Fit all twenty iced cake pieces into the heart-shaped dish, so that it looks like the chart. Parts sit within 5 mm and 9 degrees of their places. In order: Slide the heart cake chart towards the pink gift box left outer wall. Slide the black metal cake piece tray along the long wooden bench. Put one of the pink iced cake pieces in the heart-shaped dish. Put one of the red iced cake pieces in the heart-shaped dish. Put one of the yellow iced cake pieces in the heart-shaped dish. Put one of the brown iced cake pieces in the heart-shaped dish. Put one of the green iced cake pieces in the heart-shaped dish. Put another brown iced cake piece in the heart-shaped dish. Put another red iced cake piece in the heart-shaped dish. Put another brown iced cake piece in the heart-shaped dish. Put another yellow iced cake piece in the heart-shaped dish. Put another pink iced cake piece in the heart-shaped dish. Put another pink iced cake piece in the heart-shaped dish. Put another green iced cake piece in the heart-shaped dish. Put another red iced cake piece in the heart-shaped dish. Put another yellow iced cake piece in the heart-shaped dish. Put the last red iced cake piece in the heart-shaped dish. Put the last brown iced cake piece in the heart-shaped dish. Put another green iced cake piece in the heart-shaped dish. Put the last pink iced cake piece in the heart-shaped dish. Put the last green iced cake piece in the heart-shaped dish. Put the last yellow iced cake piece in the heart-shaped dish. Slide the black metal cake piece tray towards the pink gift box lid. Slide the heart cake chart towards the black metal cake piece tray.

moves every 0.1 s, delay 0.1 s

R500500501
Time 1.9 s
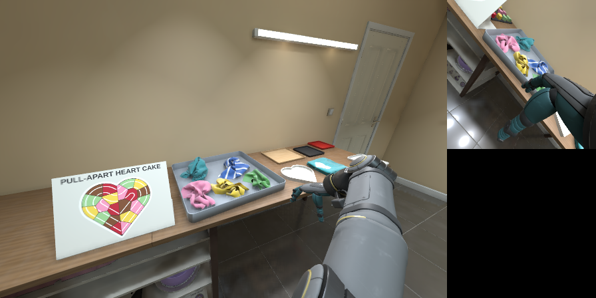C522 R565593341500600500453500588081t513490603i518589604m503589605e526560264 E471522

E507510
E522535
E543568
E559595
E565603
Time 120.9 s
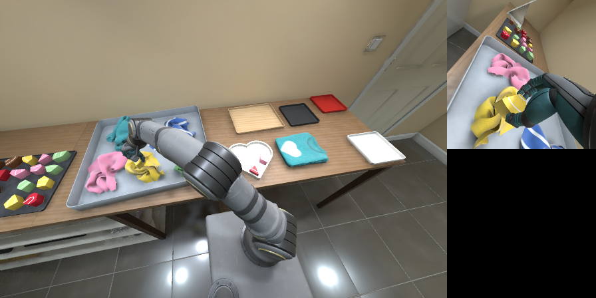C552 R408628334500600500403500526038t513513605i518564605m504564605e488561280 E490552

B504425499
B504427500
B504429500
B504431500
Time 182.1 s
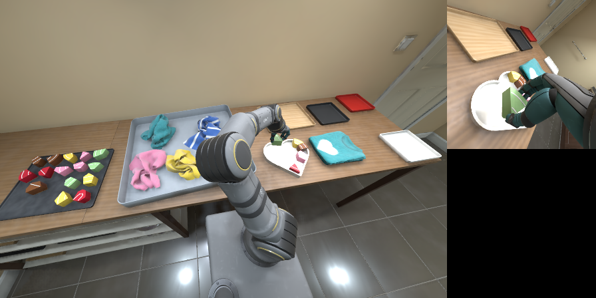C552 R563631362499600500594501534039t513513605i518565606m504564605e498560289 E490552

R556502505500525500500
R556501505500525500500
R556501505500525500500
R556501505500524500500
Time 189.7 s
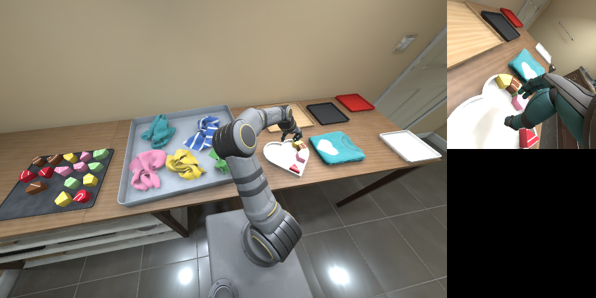C552 R577639369500600503599500517048t513509605i518570606m503569605e503568305 E490552

R453487505499477500500
R454487506499476500500
R455487505499476500500t500499500i500501500
R455488505499476500500
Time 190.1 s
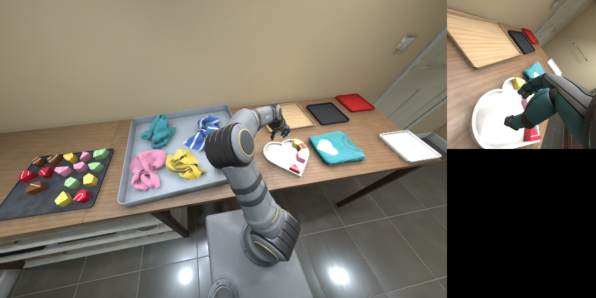C552 R563636371500600502591500541048t513509605i518570606m503570605e500563295 E490552

R454490505499476500500
R454491506499476500500
R454493506499476500500t500499500m500501500
R454494506500476500500
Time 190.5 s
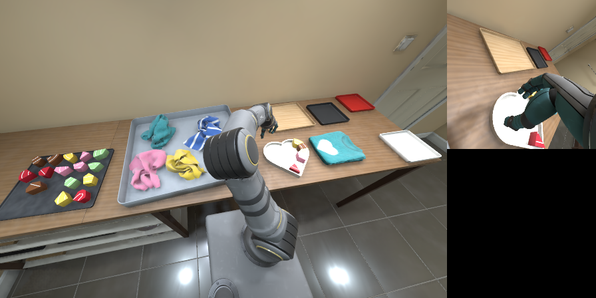C552 R549632373500600501578500563049t513508605i518570606m503570605e501558287 E490552

R454496505500476500500i500501500
R454497505500476501500
R454497505500476501500
R454497505500476501500
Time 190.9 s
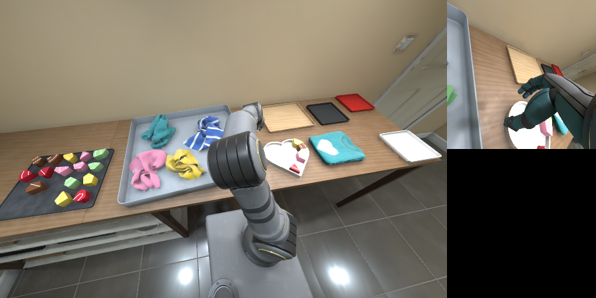C552 R535631374500600500560500580051t513508605i518571606m503571605e503554281 E490552

R454497505500476500500t500499500m500501500
R454497505500476500500
R454496505500476500500
R454496505500476501500
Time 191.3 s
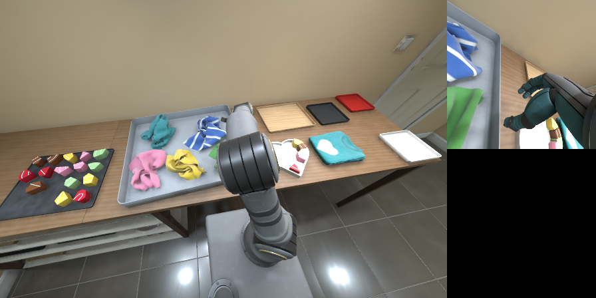C552 R520630376500600500538500593052t513507605i518571606m503572605e507552279 E490552

R454496505500476501500i500501500
R454497505500476501500
R454497506500476500500t500499500m500501500
R454497506500476500500
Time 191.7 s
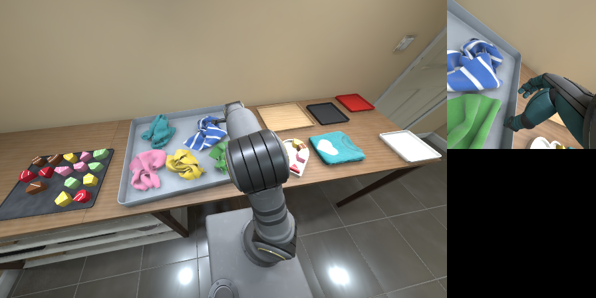C552 R506629378500600500513500599052t512507605i518572606m503572605e510551280 E490552

R454497506500476501500
R455498506500476501500
R455498506500476501500i500501500
R455499506500476501500
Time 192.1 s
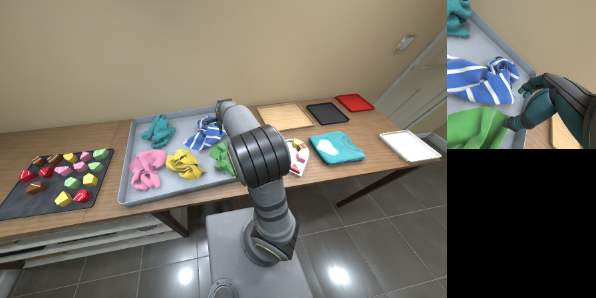C552 R492628380500600500487500599053t512506605i518572606m503573605e511552283 E490552

R454499505500476501500t500499500m500501500
R454499505500476501500
R454499505500476501500
R454498505500476501500
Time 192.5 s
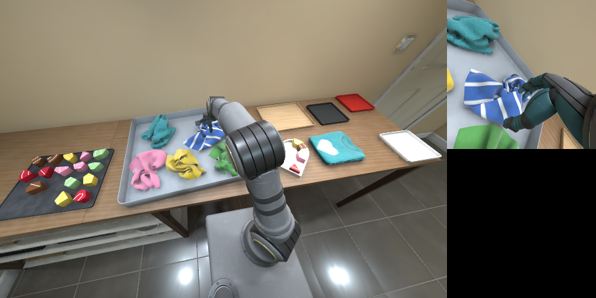C552 R478628381500600500463500593055t512506605i518573606m503573605e510554288 E490552

R454499505500476501500t500499500i499501500
R454499505500476500500e488517521
R454500505500476500500i500501500
R454500505500476501500
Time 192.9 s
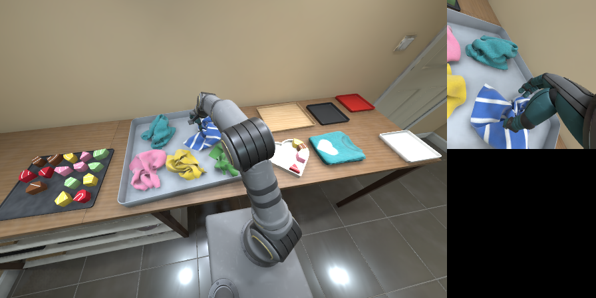C552 R464628383500600499441501580056t512505605i518573606m503573605e508558294 E490552

R454500506500476501500m500501500
R455500506500476501500
R455500506500476501500
R458500505500478501500
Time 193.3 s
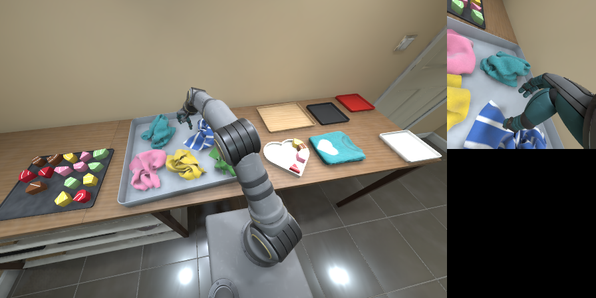C552 R449628385501600499422501563056t512505605i518574606m503574605e504565302 E490552

R462499504501480501500t500499500
R471499503501485501500
R480500502500489501500
R488500501
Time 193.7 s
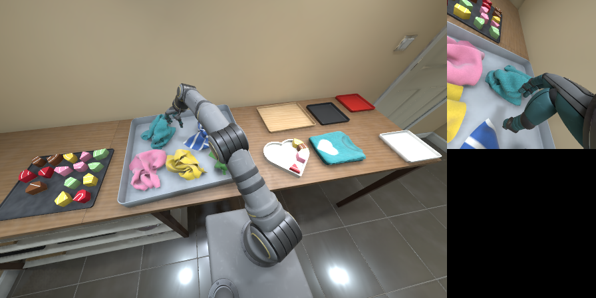C552 R437628386501600500410501544057t512505605i518574606m503574605e500576309 E490552

hold
hold
hold
hold
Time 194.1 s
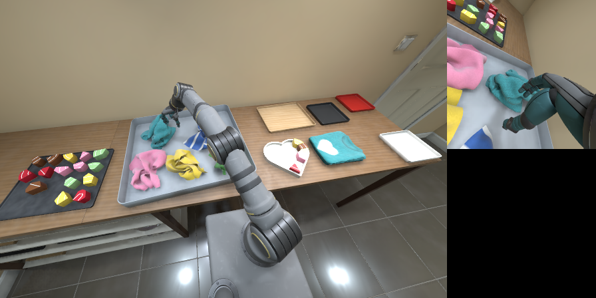C552 R434628387500600499408500539057t512504605i518574606m503574605e499581312 E490552

hold
B500501500
B500506500
B500512500
B500519500
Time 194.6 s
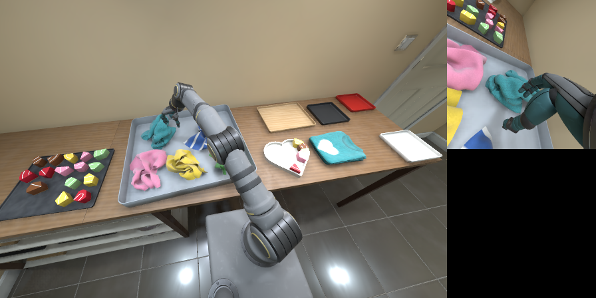C552 R434628387500600499408500539057t512504605i518574606m503574605e499581312 E490552

B500526500
B500533500
B500539500
B500545500
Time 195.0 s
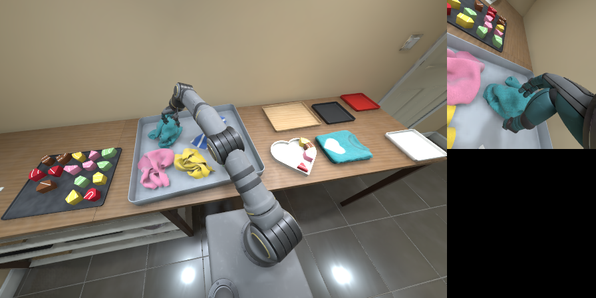C552 R434628387500600499408500539057t512504605i518574606m503574605e500581312 E490552

B500551500
B500556500
B500560500
B500565500
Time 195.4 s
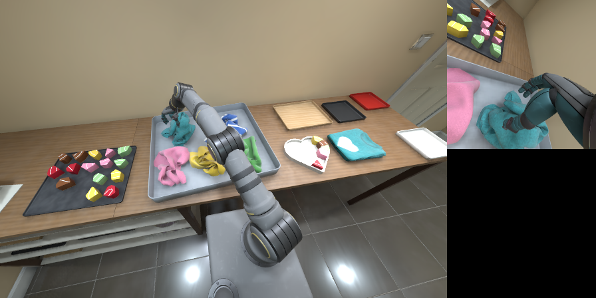C552 R434628387500600499408500539057t512504605i518574606m503574605e501581312 E490552

B500569500
B500572500
B500574500
B500576500
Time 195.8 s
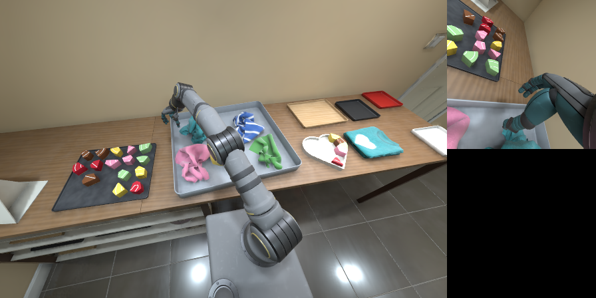C552 R434628387500600499408500539057t512504605i518574606m503574605e502581312 E490552

B500577500
B500578500
B500579500
B500578500
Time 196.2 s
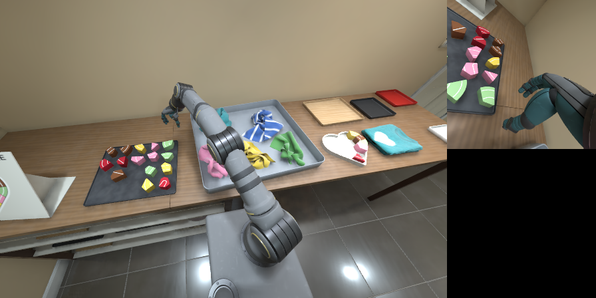C552 R434628387500600499408500539057t512504605i518574606m503574605e502581312 E490552

B500577501
B500575501
B500573500
B500570500
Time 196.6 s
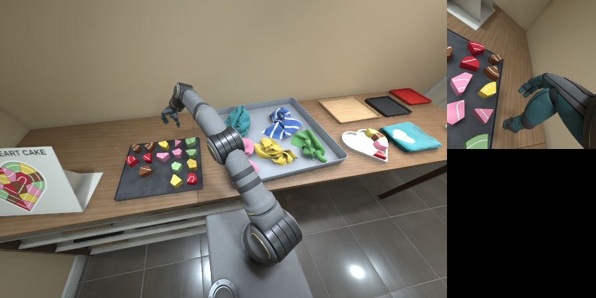C552 R434628387500600499408500539057t512504605i518574606m503574605e502581312 E490552

B500566500
B500562500
B500558500
B500553500
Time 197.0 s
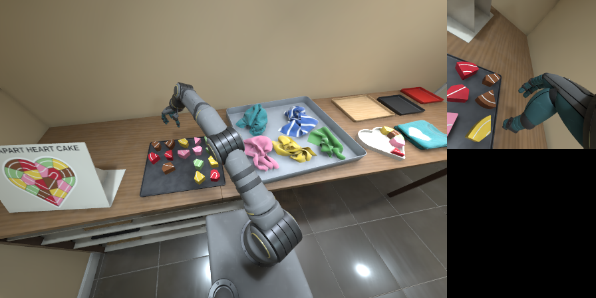C552 R434628387500600499408500539057t512504605i518574606m503574605e502581312 E490552

B500548500
B500542500
B500536500
B500529500
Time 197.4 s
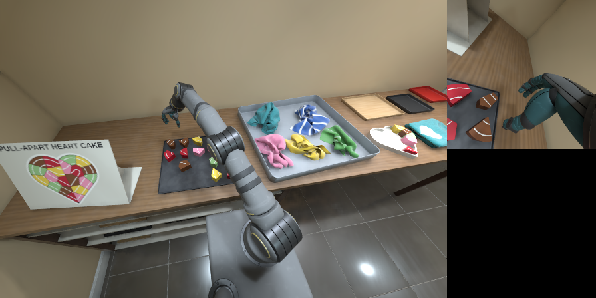C552 R434628387500600499408500539057t512504605i518574606m503574605e501581312 E490552

B500523500
B500516500
B500509500
hold
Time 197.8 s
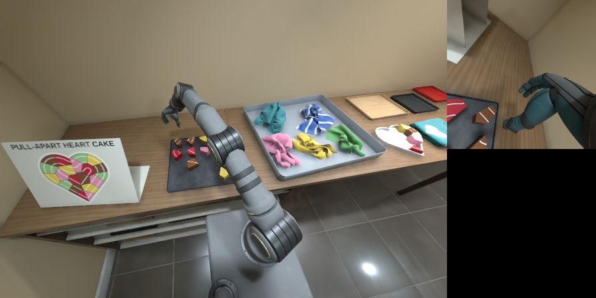C552 R434628387500600499408500539057t512504605i518574606m503574605e500581312 E490552

hold
hold
hold
R501503500
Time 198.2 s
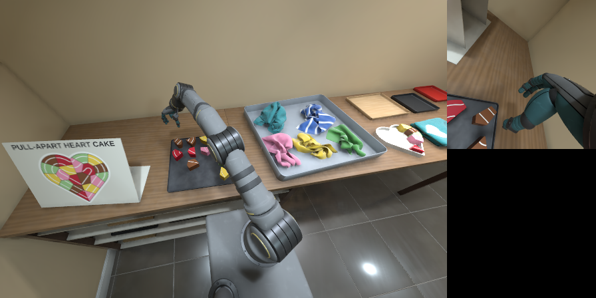C552 R434628387500600499408500539057t512504605i518574606m503574605e499581312 E490552

R501509500
R501519499
R501529499
R501539499
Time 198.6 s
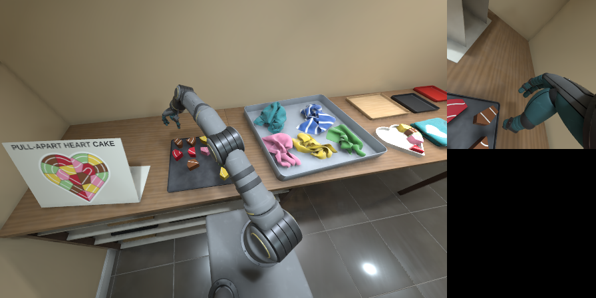C552 R434631386500600499408500539057t512504605i518574606m503574605e499581312 E490552

R501546499
R501547499
R501543499
R501534500
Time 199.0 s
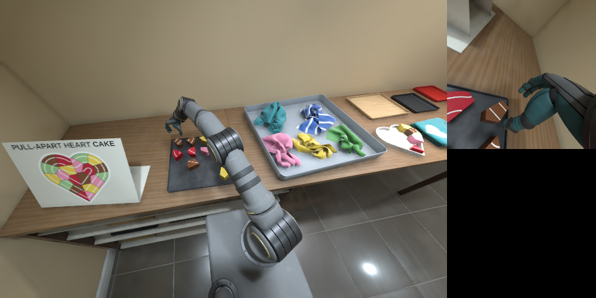C552 R434645386500600499408500539057t512504605i518574606m503574605e498583313 E490552

R501524500
R501514500
hold
hold
